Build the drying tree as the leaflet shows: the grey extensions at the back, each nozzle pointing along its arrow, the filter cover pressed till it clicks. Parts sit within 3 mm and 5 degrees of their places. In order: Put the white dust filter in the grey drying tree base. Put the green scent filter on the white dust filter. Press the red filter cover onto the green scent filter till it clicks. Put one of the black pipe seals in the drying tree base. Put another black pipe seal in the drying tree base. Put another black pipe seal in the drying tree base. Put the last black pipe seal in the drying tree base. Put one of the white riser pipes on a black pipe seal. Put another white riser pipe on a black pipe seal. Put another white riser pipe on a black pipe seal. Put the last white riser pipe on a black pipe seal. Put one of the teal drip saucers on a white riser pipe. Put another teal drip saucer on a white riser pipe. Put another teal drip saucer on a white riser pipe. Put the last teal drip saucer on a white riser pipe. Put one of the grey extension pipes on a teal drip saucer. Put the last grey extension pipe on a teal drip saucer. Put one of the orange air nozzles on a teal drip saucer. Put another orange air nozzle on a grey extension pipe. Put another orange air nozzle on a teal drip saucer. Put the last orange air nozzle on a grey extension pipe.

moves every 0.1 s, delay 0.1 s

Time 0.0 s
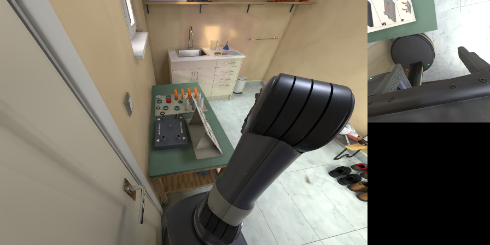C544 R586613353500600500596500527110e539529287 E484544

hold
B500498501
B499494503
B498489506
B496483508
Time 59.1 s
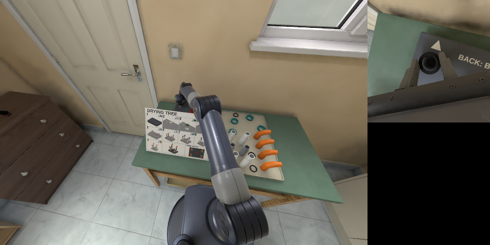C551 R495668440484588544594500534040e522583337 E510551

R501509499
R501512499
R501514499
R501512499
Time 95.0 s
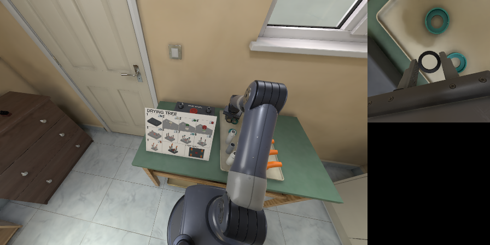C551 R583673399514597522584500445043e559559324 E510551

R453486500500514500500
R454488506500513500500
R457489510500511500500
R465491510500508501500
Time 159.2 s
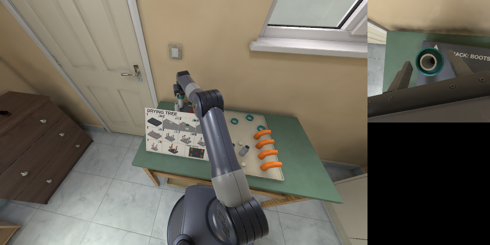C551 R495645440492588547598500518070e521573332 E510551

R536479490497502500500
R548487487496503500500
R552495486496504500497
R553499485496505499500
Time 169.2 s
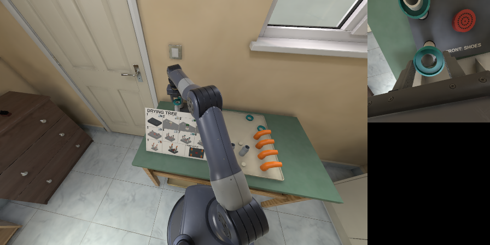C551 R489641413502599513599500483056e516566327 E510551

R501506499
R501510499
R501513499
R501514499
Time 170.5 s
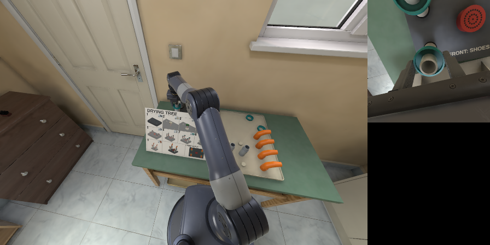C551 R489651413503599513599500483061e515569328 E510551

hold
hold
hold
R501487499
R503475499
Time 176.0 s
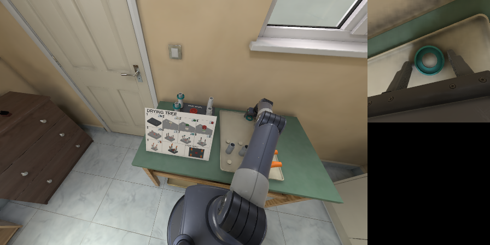C551 R636689419510593537597500474073e589600331 E510551

R499501499
R499500499500500500460
R500499499500500500460
R500499499500500500460
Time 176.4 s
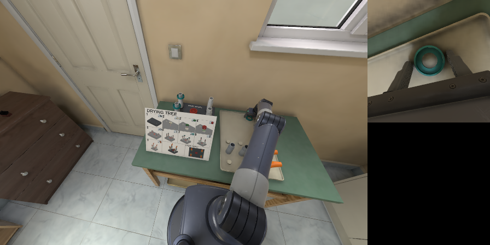C551 R636690419510593537597500474065e589601331 E510551

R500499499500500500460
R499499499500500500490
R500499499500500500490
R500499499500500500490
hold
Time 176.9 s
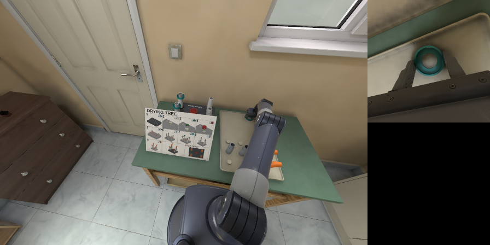C551 R636690419509593537597500474056e589601331 E510551

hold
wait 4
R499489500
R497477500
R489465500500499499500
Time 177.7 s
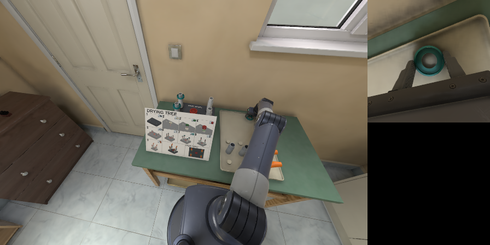C551 R636687419509593537597500474056e589600331 E510551

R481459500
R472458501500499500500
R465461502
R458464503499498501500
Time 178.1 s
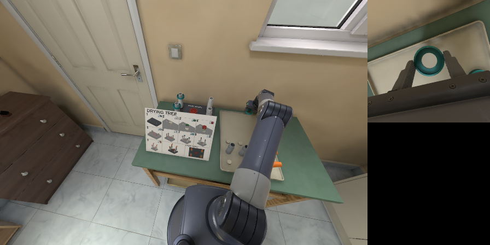C551 R627670420510592537597500475057e584585329 E510551

R456467503
R454471502500498500500
R453473503500498500500
R453475503500498500500
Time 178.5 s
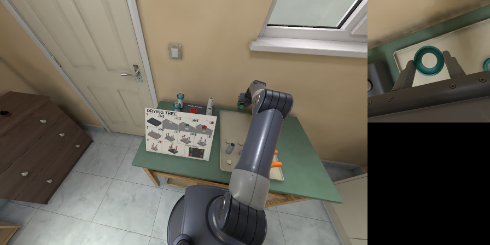C551 R607656421509593537598500478056e573570327 E510551

R452476503500498500500
R451475503
R452476503500498501500
R452476503
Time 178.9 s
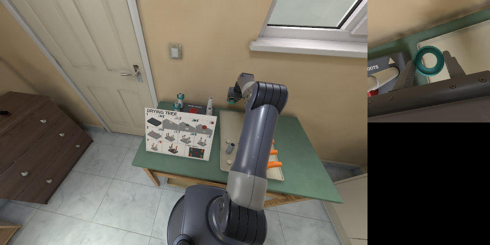C551 R586646423508593537598500480056e562561325 E510551

R453476504500498500500
R457480503
R465486502
R476495501
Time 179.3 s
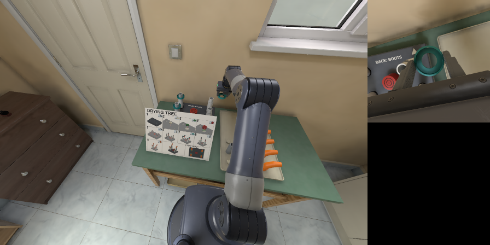C551 R567637425507593537598500483056e552556323 E510551

R486502500
R494504499
R499501499
hold
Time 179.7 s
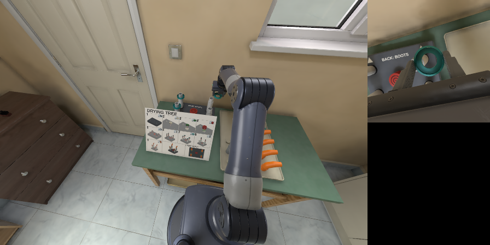C551 R561637426507593537598500483056e549556323 E510551

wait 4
R501499499
hold
hold
hold
R493501499
R486502500
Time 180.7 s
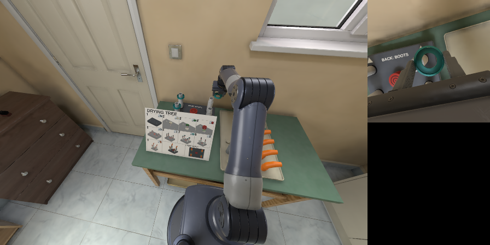C551 R561637426507593537598500483056e549556323 E510551

R481504500
R480505500
R484505500
R490505500
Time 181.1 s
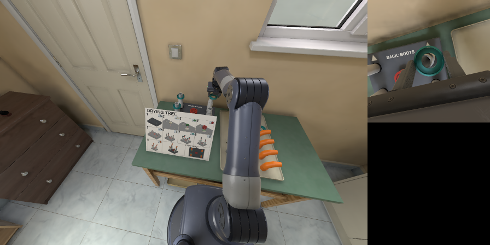C551 R553639426507593537598500483056e545557324 E510551

R496504499
R499504499
R500506499
R501510499
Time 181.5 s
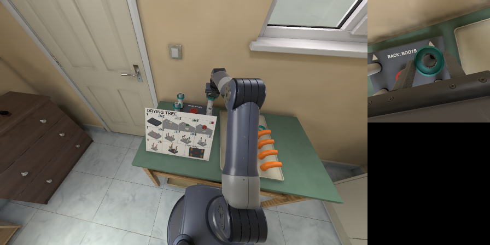C551 R551642427507593537598500483056e544557325 E510551

R501513499
R501514499
R500512499
R500509499
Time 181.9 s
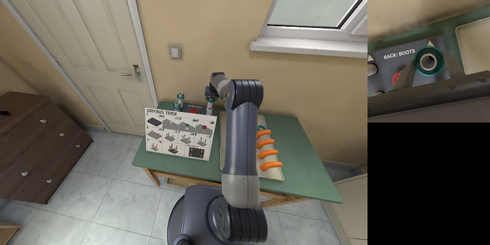C551 R551648427507593537598500483056e544559326 E510551

R500505499
hold
hold
R500499499
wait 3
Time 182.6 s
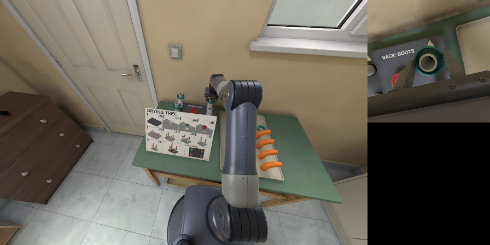C551 R551650427507593537598500483056e544560327 E510551

R501499499500500500514
hold
hold
hold
hold
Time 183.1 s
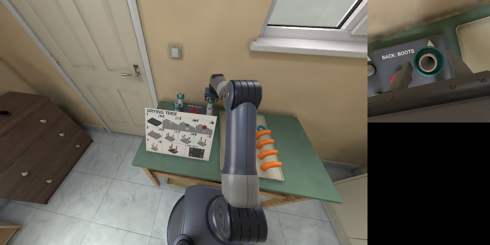C551 R551650427507593537598500483070e544560327 E510551

hold
R500489499
R502479498
R508472496
R516473494499502501505
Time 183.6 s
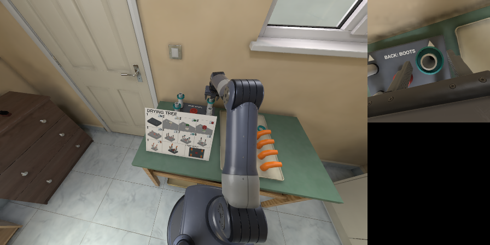C551 R551645427507593537598500483070e544558326 E510551

R527481490499505501500
R537492486498507500497
R545503483498508500500
R548511482497510501500
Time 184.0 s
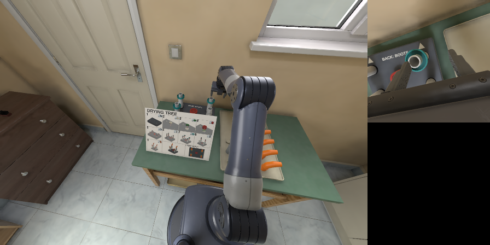C551 R562637423509593535597500476072e549554322 E510551

R548516482497511501500
R547519482497512501500
R547521483497513501500
R546521483497513502500
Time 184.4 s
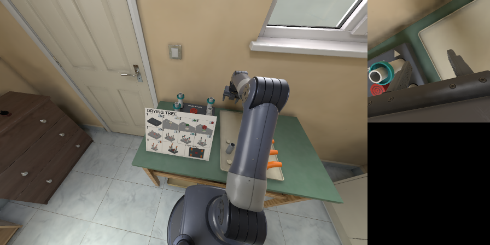C551 R583644415512595529592500461072e558555321 E510551

R546521483497513502500
R546522482497513502500
R545522482497513502500
R546521482497514502500
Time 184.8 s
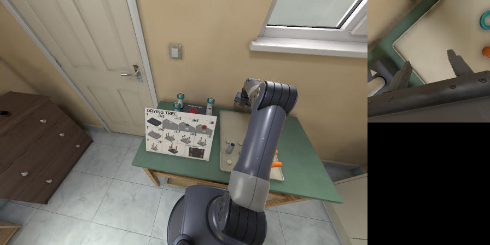C551 R603654408514597522583501444072e567561323 E510551

R546521483497514502500
R546522483497513502500
R544522483497512502500
R544522484498511502500
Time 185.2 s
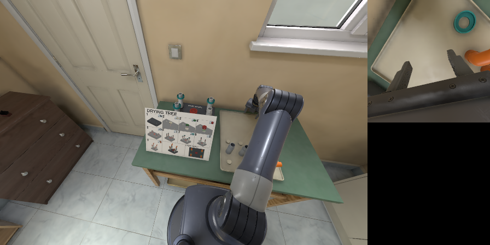C551 R623664400514598514569501428072e579569324 E510551

R544523484498511502500
R542526484498510502500
R535528487499508501500
R526528490500507501500
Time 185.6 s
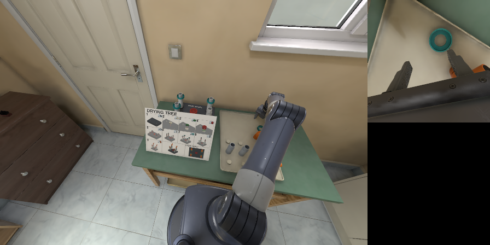C551 R642675393512599509556500417072e590582324 E510551

R515524494
R507518497500502500500
R502508499
hold
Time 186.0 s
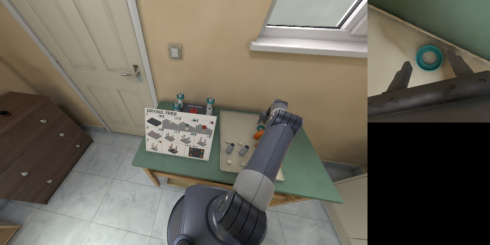C551 R650686390512599507550501414072e595593325 E510551

hold
R499499499
R499498499
R499492499499501502500
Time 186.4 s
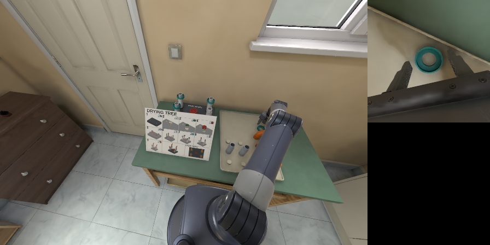C551 R650686390512599507550500414072e596593325 E510551

R498488499498503504500
R497493499496504506500
R497501499496505507500
R498508499497504506500
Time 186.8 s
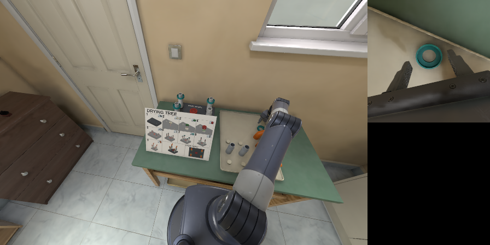C550 R650683390507600504547500412072e596596325 E510551

R499509498498503504500
R499506498
R499502499
R499499500500500500500
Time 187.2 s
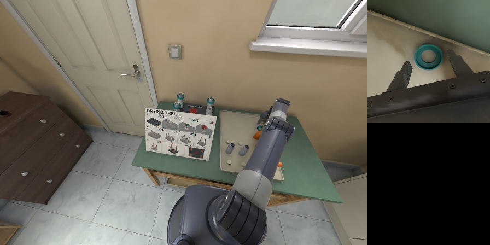C551 R649687390500600500543500410072e598605326 E510551

hold
hold
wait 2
R499499499
hold
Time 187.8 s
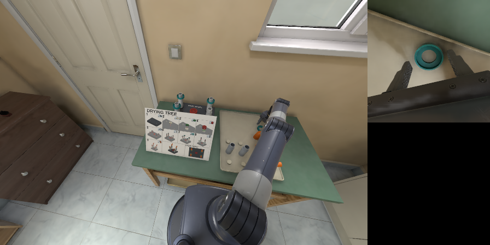C551 R649687390500600500543500410072e598606326 E510551

hold
R499499499
R499501499
R499504499
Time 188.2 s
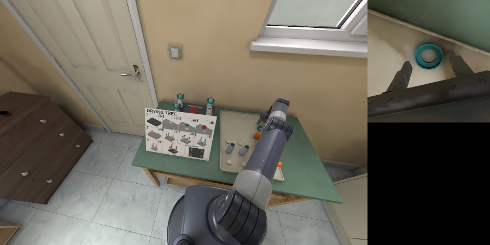C551 R649687390500600500543500410072e598605326 E510551

R499505499
R500505499
R500505499
R499505499
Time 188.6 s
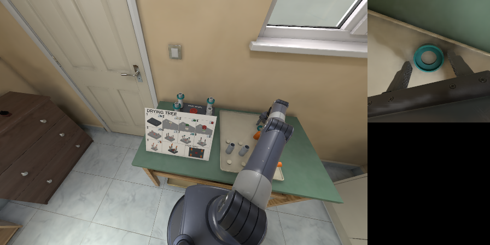C551 R649689390500600500543500410072e598607326 E510551

R499503499
hold
hold
R500499500500500500460
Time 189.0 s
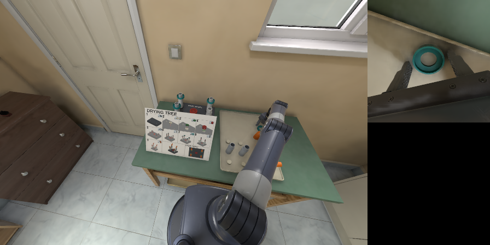C551 R649691390500600500543500410072e598608326 E510551

R500499500500500500460
R500499499500500500460
R499499499500500500460
R499499499500500500490
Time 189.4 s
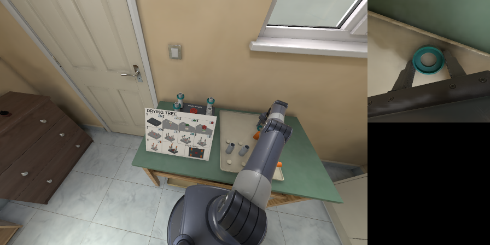C551 R649691390500600500543500410057e598609326 E510551

R500499499500500500490
R500499499500500500490
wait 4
R499488500
R496476500501499500500
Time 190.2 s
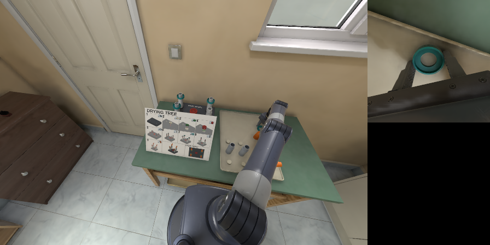C551 R649691390500600500543500410057e598609326 E510551

R488465500501497500500
R479460500500494500500
R469459501500490500500
R461462502500487500500
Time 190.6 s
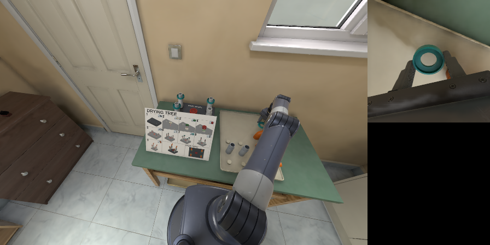C551 R644678390500600501547500412057e595593325 E510551

R457467502499486500500
R454470503499485500500
R452474503500485501500
R451477503500484501500
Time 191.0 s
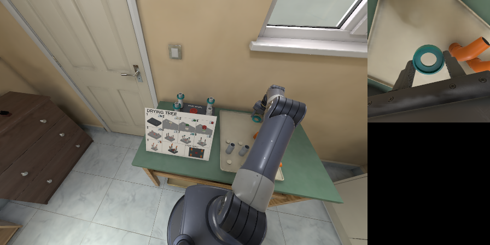C551 R626663392501600500565500424057e584574324 E510551

R450478503500483500500
R451479503500483500500
R450479503500483501500
R450479503499483501500
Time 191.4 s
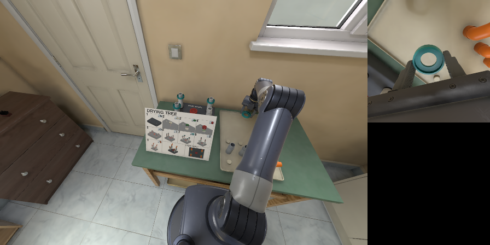C551 R604653394501600501582500442057e572562322 E510551

R450479504500484500500
R450479503500485500500
R451479502500486501500
R452480503500487501500
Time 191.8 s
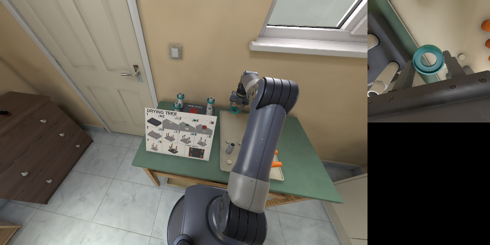C551 R582644396500600500593500464057e560554320 E510551

R457483503500489500500
R463487502500491500500
R474496501500495500500
R486504500500498501500
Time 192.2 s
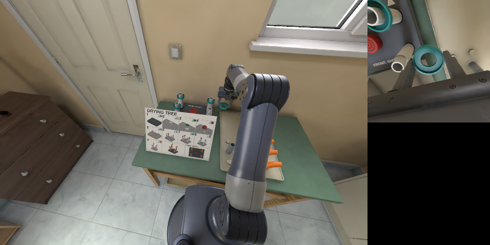C551 R563637398500600500598500481057e551550318 E510551

R494505500500499501500
hold
hold
hold
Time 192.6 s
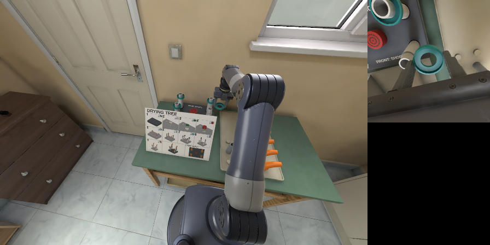C551 R559638398500600500599500483057e549551318 E510551

hold
R501499498
hold
R501499499
R501499499
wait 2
R490501499
R479502500
R472503501
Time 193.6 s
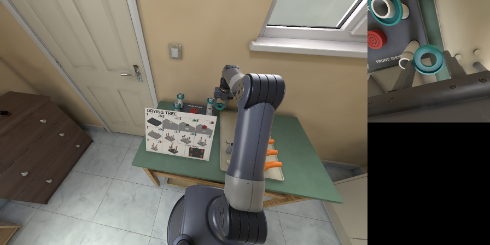C551 R558639398499600500599501483057e549551318 E510551

R472505500
R477505500
R485504500
R494504499
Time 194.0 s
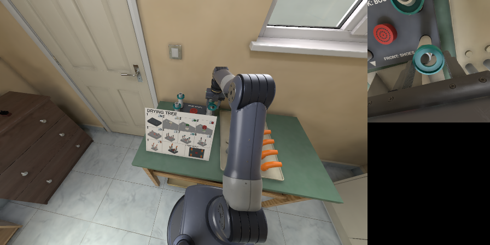C551 R546641399500600500599500483057e544551319 E510551

R498505499
R500507499
R500509499
R501512499
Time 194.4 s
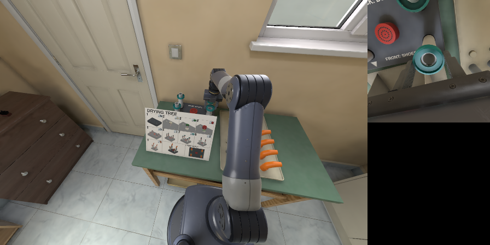C551 R544644399500600500599500483057e543552320 E510551

R501514499
R501513499
R500509499
R500504498
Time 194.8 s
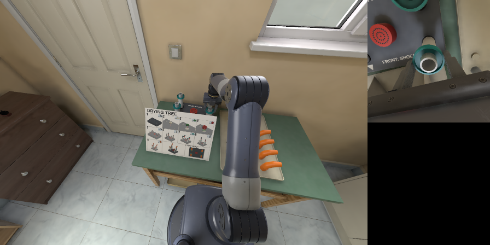C551 R544650399500600500599500483057e543554322 E510551

hold
hold
hold
R501500499500500500515
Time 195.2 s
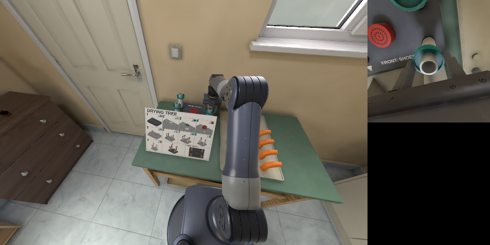C551 R544651399500600500599500483057e543554322 E510551

R501500499500500500513
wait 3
R500499499
hold
hold
R500489499
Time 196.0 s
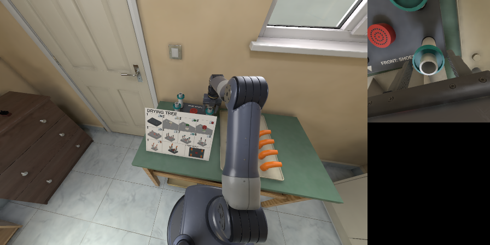C551 R544651399500600500599500483070e543555322 E510551

R501480499
R503474497
R506474495501499499482
R510478491502498499500
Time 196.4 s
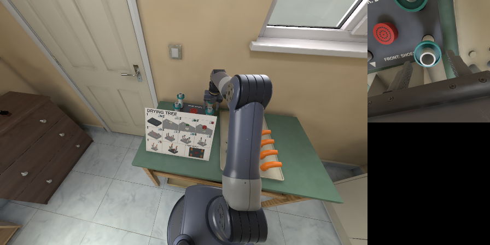C551 R545643399500600500599500483070e543552320 E510551

R515482486503497500500
R521487482504497500500
R526492478505497499500
R527498477505496499500
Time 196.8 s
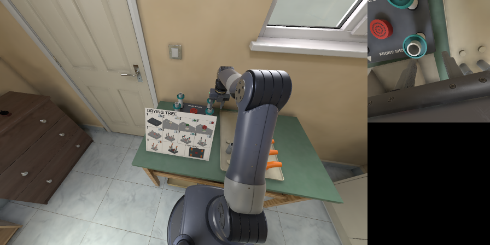C551 R552636393501600506599500487052e546545312 E510551

R525501478504496500500
R518506485503498500500
R510509491
R504506496
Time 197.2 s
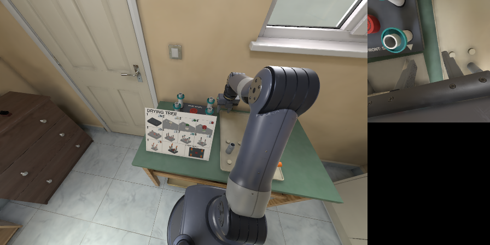C550 R562638385501599511600500492052e549539304 E510551

hold
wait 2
B500504500
B500515500
B499530500
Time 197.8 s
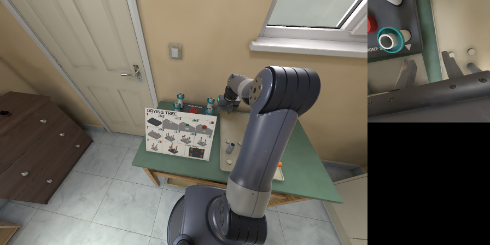C550 R562639385501599511600500492052e549539304 E510551

B499542500
B499551500
B499555500
B498554500
